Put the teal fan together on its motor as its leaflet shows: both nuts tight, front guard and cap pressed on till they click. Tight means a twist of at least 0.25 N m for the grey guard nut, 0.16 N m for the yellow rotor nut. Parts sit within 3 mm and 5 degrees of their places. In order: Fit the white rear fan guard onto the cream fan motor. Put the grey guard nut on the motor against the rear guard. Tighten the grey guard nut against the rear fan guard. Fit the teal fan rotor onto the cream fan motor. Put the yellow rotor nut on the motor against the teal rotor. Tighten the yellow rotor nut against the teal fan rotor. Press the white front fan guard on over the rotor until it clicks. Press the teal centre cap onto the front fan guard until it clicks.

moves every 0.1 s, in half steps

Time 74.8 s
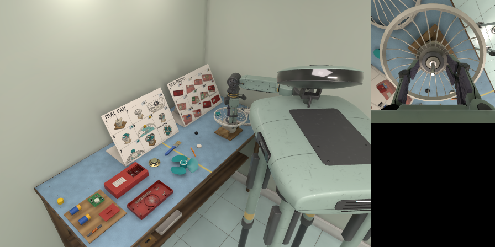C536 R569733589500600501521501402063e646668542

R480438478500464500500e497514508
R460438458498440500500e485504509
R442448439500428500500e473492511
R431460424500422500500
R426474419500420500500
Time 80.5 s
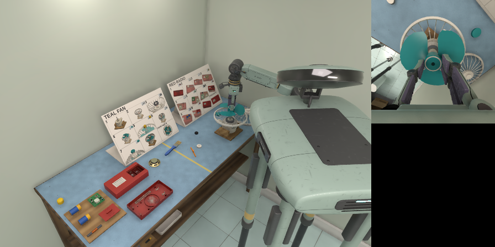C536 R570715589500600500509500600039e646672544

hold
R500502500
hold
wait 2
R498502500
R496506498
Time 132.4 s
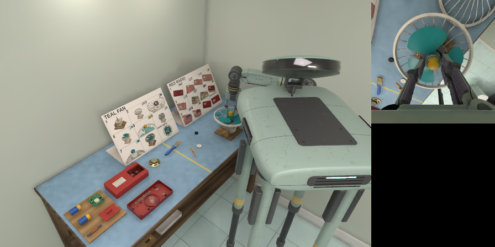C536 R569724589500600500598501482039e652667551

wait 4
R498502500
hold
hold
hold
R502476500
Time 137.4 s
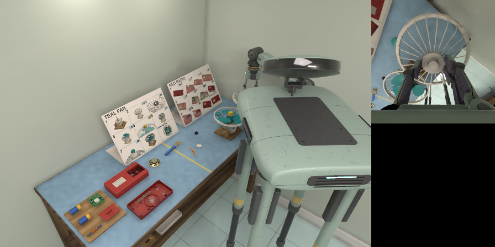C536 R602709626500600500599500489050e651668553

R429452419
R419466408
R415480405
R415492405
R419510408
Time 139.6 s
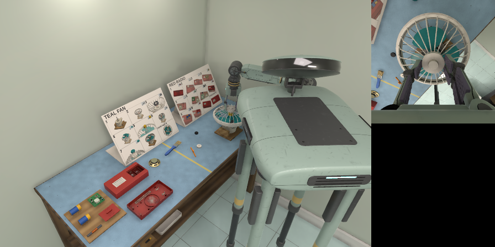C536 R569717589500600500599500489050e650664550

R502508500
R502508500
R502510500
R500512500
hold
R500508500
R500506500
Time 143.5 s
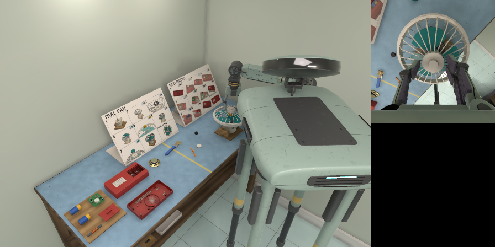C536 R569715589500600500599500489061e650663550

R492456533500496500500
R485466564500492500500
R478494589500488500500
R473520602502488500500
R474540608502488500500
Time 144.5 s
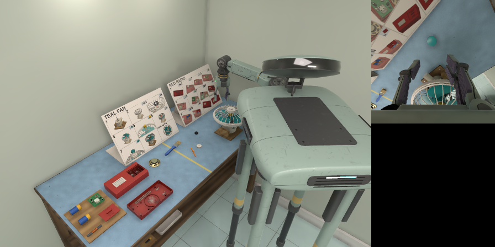C536 R559725630500600498600500508061e622676570

R491590543504490502500
R495580523504492502500
R499550506
R500522500502498500500
R502508500
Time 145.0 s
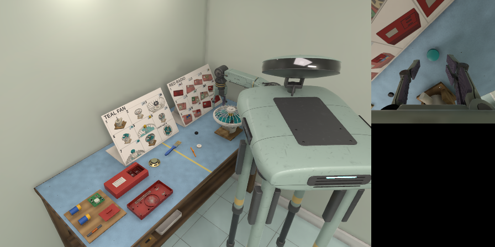C536 R558744638500600500599500515061e619684572

hold
hold
hold
hold
R498518502
R498536502500500500490
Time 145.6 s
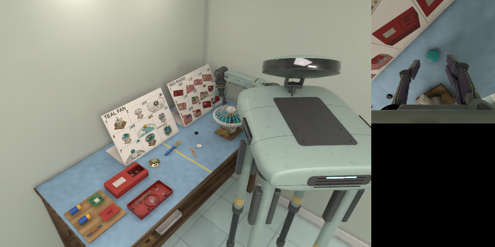C536 R558747638500600500599500515061e620685572

R498548502
R498550500
R500542500
R500532500500500500480
R502518500
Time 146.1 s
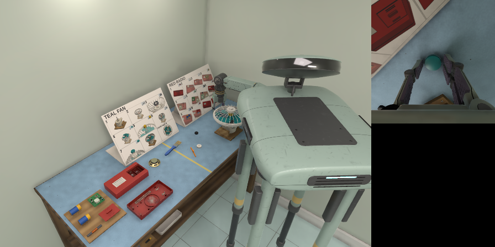C536 R557758639500600500599500515044e619691573

R500506500
hold
hold
hold
R500478498
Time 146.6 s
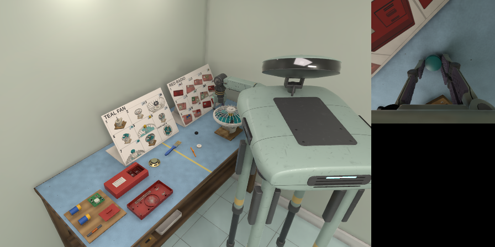C536 R557758639500600500599500515038e620691573

R502450496500500500490
R503420492
R506402485
R509394471
R513396456
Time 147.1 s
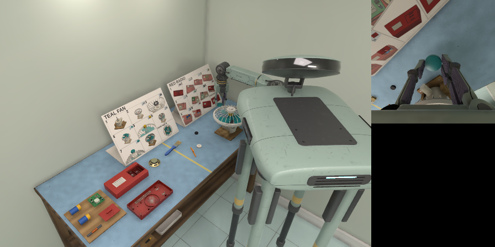C536 R559734634500600501599500515038e623680571

R518404444
R520412431
R521418421e549460466
R523424415
R522434409
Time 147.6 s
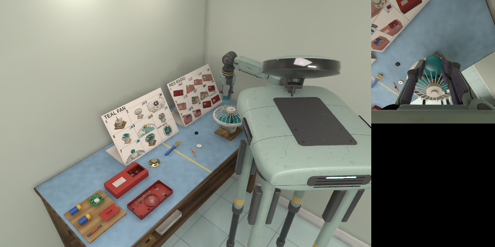C536 R565711613500600501599500515038e635667561

R523442403
R521460401
R518482407
R514512428
R509534457
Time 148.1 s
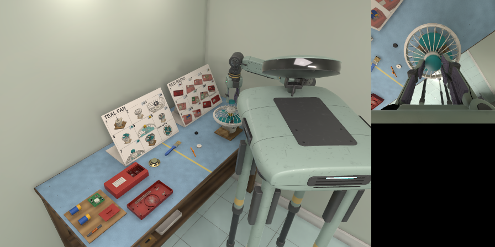C536 R570706591500600501599500515038e648661550

R504534479
R501520494
hold
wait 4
R498502500
R496508498
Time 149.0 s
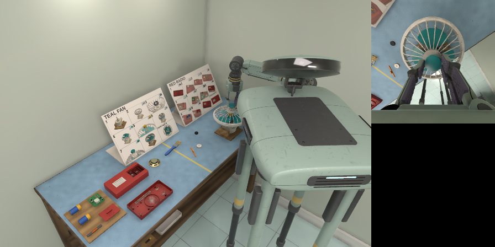C536 R570710589500600500599500515038e650663550

R496512498
R498512500
R500510500
R500510500
R500510500
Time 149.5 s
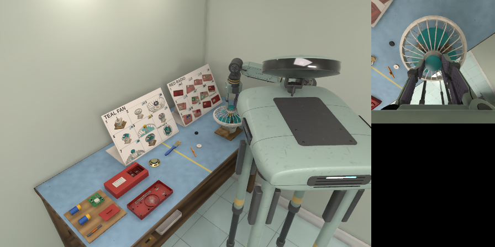C536 R569713589500600500599500515038e650664551

R500510500
R500510500
R500510500
R500512500
R500514500
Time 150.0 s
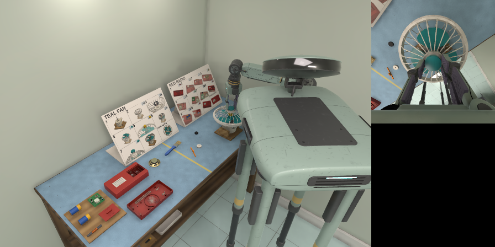C536 R569715589500600500599500515038e650664551

hold
R498510500
R498506500
R498504500
R498502500
hold
R498500500
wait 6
R498498500
hold
hold
hold
hold
R498498500500500500514
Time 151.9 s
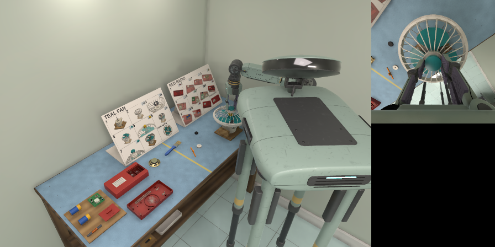C536 R569715589500600500599500515038e650664551

R498500500500500500511
hold
hold
hold
hold
R502480496
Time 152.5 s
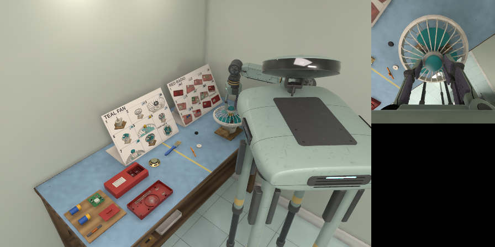C536 R569714589500600500599500515049e650664551

R503458488
R509438471500498500500
R513430454500494500500
R517432438500492500500e521480469
R520440429500490500500
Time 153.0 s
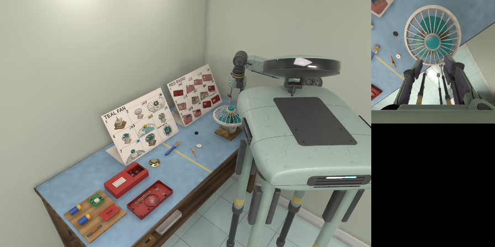C536 R572697577500600501598500519049e653658545

R519454433498490500500
R514468446498492498500
R508482467
R504492483498498500500
R502498496498498500500
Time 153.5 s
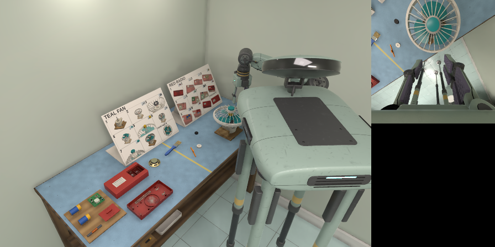C536 R575691567500600500597500524049e657656539

hold
R500500500
hold
hold
hold
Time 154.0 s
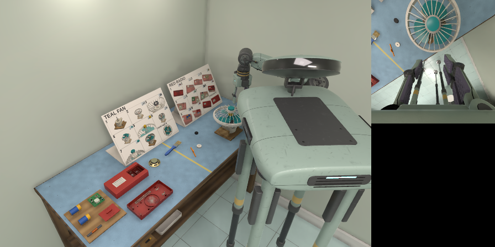C536 R575691567500600500597500525049e657656539

hold
hold
hold
hold
hold
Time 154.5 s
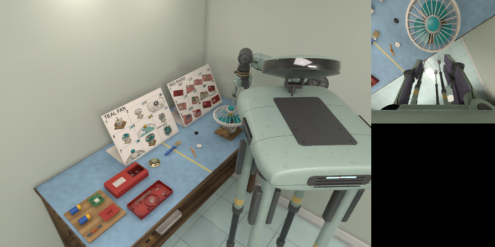C536 R575691567500600500597500525049e657656539

done
